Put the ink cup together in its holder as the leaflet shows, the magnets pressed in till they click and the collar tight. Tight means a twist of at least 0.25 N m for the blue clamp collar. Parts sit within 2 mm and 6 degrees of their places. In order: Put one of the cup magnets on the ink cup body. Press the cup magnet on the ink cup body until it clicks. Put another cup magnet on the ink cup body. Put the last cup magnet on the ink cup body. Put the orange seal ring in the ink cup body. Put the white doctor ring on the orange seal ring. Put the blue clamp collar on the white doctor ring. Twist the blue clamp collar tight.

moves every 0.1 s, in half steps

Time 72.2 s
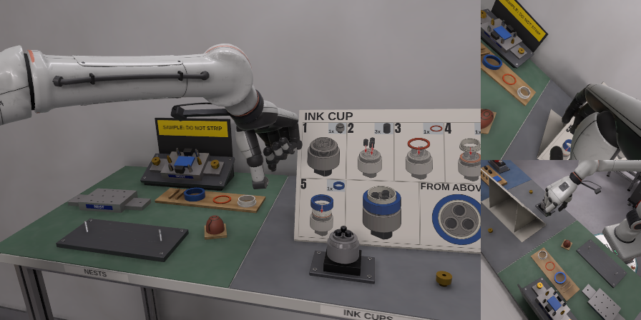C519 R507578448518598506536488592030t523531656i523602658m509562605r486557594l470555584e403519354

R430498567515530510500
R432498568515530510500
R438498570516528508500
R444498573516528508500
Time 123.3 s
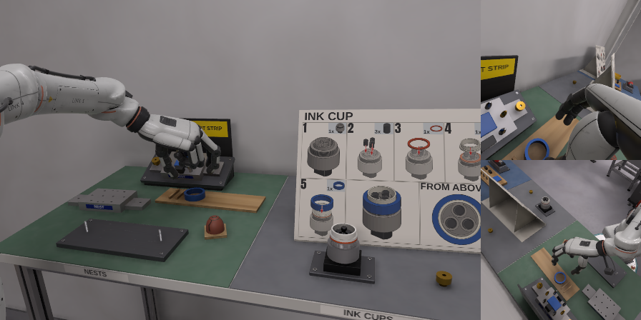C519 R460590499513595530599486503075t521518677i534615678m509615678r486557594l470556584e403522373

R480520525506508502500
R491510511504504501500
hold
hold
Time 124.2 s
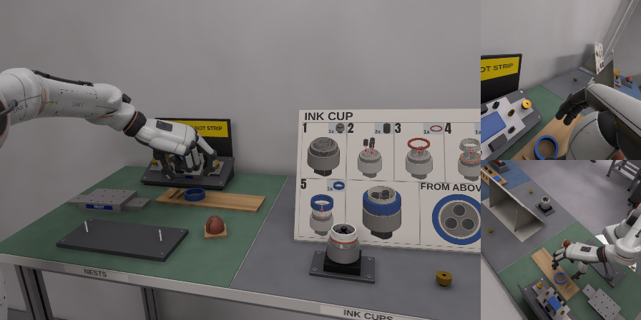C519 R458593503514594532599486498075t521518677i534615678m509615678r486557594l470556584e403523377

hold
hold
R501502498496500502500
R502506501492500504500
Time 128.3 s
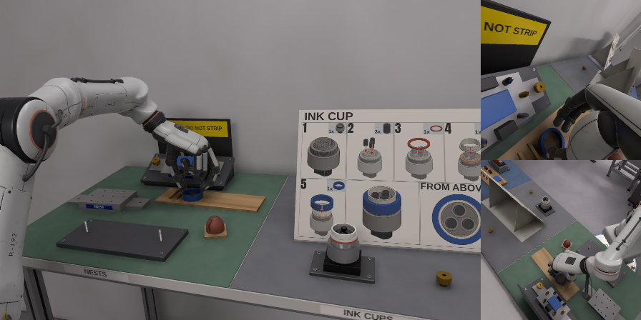C519 R459604507500600500600500503038t522536676i534596678m509596678r486557593l470555584e409533399

Rt500499500i500502500m500502500r500500501
R499494494503500500500t500493500i500508500m500508500
R498490493507500498500t500487500i500512500m500512500
R498484490512500494500t500484500i500515500m500515500
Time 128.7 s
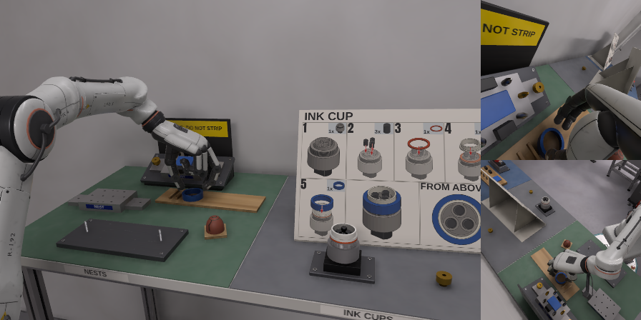C519 R459603507500600501600500503048t521532677i534602678m509602678r486557594l470555585e408532398

R496478486516500493500
R494470482522500492500
R492466481526502490500
R492468481526502490500
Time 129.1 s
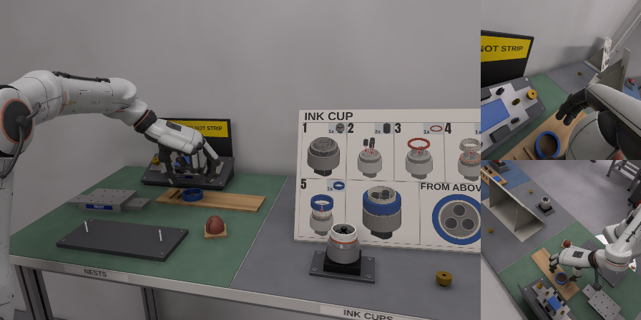C519 R458597505507598518600492502074t521518677i534614678m509614678r486557594l470555585e405526386

R494474482523502490500
R496480486516502493500
R498486490511502496500
R499494494
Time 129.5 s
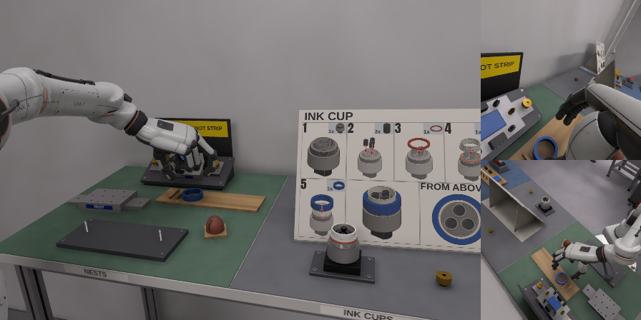C519 R458593503513594531599487499074t521518677i534614678m509614678r486557594l470555585e403523377

R501496496501502498500
R500498497
R500498497500500500500
hold
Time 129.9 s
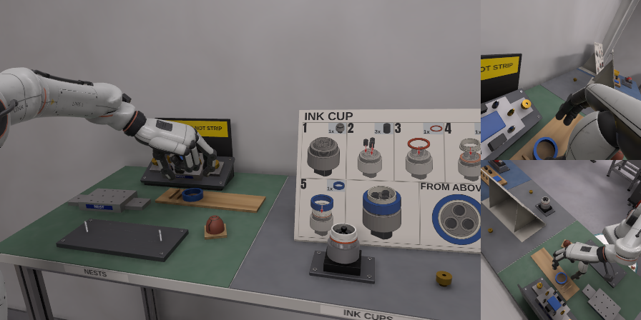C519 R458593503513594531599486499074t521518677i534614678m509614678r486557594l470555585e403523377

hold
R501502498499500502500
R502506501495500503500
R502512504489498504500
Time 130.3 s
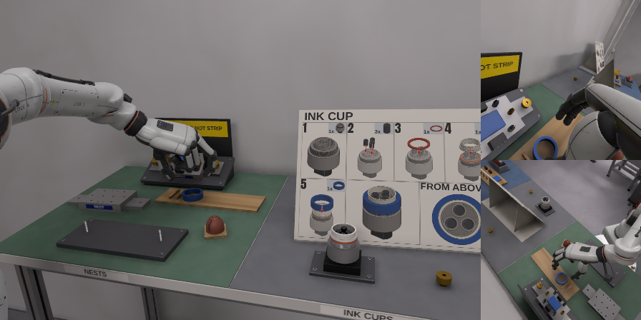C519 R458594503512595530599488499074t521518677i534614678m509614678r486557594l470555585e404523378

R502518510482498506500
R503526513477498510500
R506530515476498511500
R504530514476498511500
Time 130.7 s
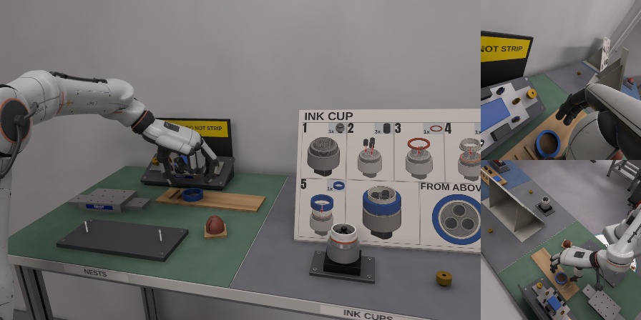C519 R458599505506599514600494502074t521518677i534614678m509614678r486557594l470555585e406527389

R504528511477498510500
R504520508484498507500
R502512504491500505500
R500504500496500502500
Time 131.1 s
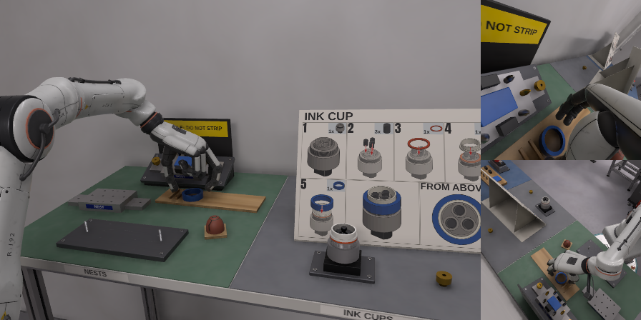C519 R458604507500600501600500503074t521518677i534614678m509614678r486557594l470555585e408533398

hold
hold
R500506497t500503500i500499500m500499500
R501514498t500509500i500493500m500493500
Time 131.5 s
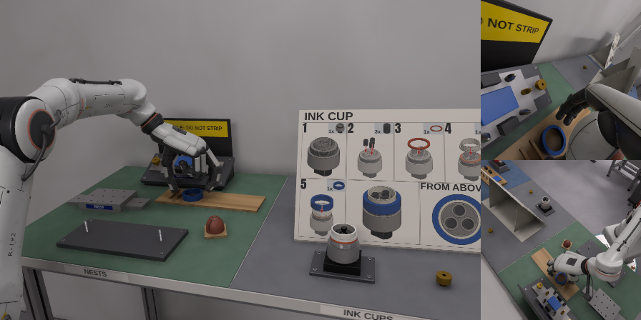C519 R458605507500600500600500503074t521519677i534614678m509614678r486557594l470555585e408533399

R501518498t500513500i500488500m500488500
R501518496t500511500i500488500m500488500
Rt500510500i500494500m500494500
Rt500499500i500495500m500501500
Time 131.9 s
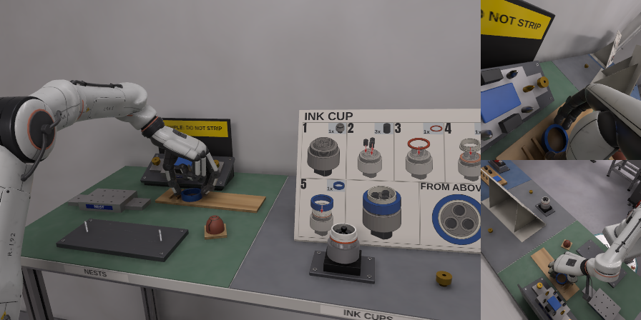C519 R458607507499600501600501503053t521527677i534602678m509603678r486557594l470555585e408533399

R503514497t500509498i499495499m500495498r500500498l501500498
Rt501521496i499491498m500489497r500500496l501500496
R501512496t503533493i498487497m499486496r500500496
Ri499488497r500500496l501501496
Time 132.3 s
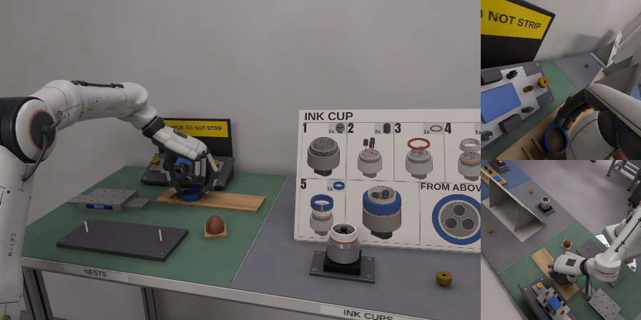C519 R458607507498600501600502503051t521528676i533599678m509600677r486557591l470556582e408533399

Rt503530493i499488497r500500496l501501496
Rt501523495i499490498m500489497r500500496
Rt501518497i499493499m501492498r500501496l500501497
Rt500513498i499496500m501494499
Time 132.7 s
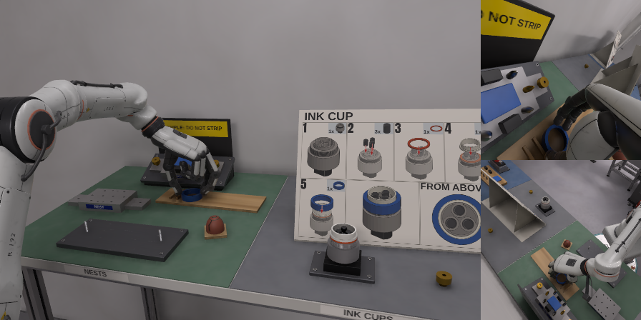C519 R458607507499600501600501504049t522529676i534599678m508601677r486557585l470557577e408533399

R501508496t500508499i499498500m500496500r499502499l500501500
R501502496t500506500i499499500m500497500r499501502l500500502
R501496496
R501488496t500507499r500500503l501499503
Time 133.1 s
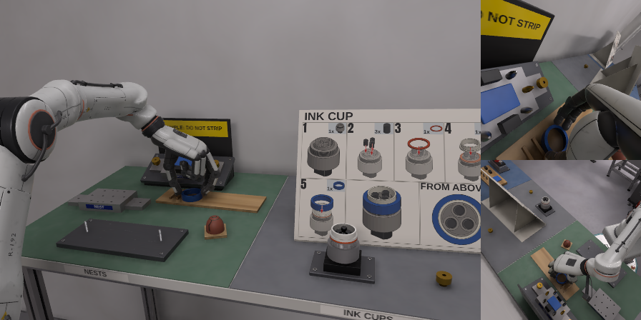C519 R458607507499600500600501503051t521528677i533600678m509601678r486558586l469557578e408533399

R500482497
R500480497t500507499i500496499m500495499r500500502
R500486497t500504499i500496499m500496499
Rt500504499i500496499m500496499
